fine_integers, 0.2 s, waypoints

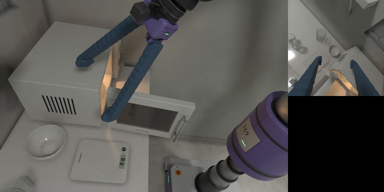R 805 51 357, 51 -4 -86, 55 -76 35, 169. Camera 701 432 767, -9 -67 -74, -99 -3 14
80453,5064,35658,26681,9746,7054,16900

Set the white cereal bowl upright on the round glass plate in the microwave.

82694,7419,34487,27542,8369,8856,16900
